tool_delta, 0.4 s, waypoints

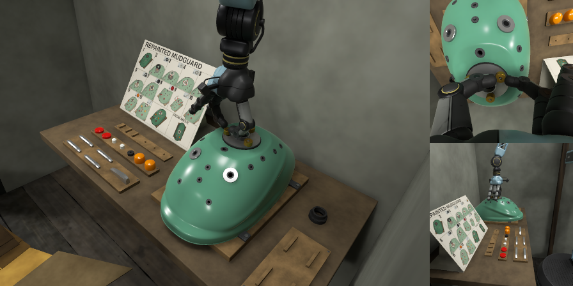R 63 416 668, 0 100 0, -61 0 79, 14, tips 0 -21 158, 30 120 161, 0 16 160, -30 117 164. Base. Camera 626, 4 57 82, 100 -7 0

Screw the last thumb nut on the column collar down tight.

R499499501500500602486t500503499i500495503m500496498r500499501 B500500500
